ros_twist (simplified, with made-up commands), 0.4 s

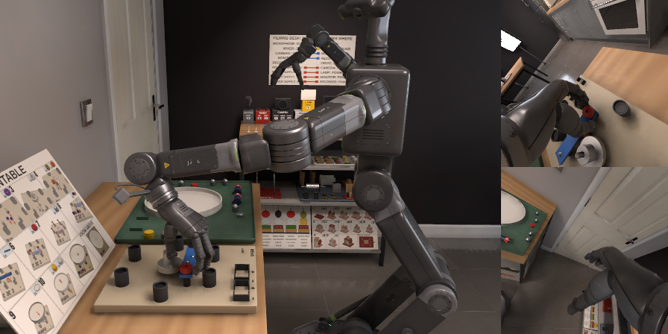R 305 -329 353, 0 0 -100, 100 0 0, 96, tips 15 -12 123, 21 106 124, 4 106 125, -13 107 122, -28 104 102. L 360 617 71, 0 0 -100, 98 -17 0, 40, tips 15 -19 124, 23 -74 125, 6 -74 125, -10 -41 66, -21 -39 59. Base. Camera 40 1368 524, 23 -93 -28, -97 -24 1

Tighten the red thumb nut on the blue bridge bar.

right_twist: {linear: {x: 0.000, y: 0.000, z: 0.000}, angular: {x: 0.00, y: 0.00, z: 0.00}}
right_gripper: {position: 0.096}
right_thumb: {thumb_x: 0.000, thumb_y: 0.000, thumb_z: 0.000}
right_index: {index_x: 0.000, index_y: 0.000, index_z: 0.000}
right_middle: {middle_x: 0.000, middle_y: 0.000, middle_z: 0.000}
right_ring: {ring_x: 0.000, ring_y: 0.000, ring_z: 0.000}
right_little: {little_x: 0.000, little_y: 0.000, little_z: 0.000}
left_twist: {linear: {x: 0.000, y: 0.000, z: 0.000}, angular: {x: 0.00, y: 0.00, z: 0.00}}
left_gripper: {position: 0.026}
left_thumb: {thumb_x: 0.000, thumb_y: -0.016, thumb_z: 0.000}
left_index: {index_x: 0.000, index_y: 0.020, index_z: 0.000}
left_middle: {middle_x: 0.000, middle_y: 0.019, middle_z: 0.000}
left_ring: {ring_x: 0.000, ring_y: 0.000, ring_z: 0.000}
left_little: {little_x: 0.000, little_y: 0.000, little_z: 0.000}
cmd_vel: {linear: {x: 0.000, y: 0.000}, angular: {z: 0.000}}
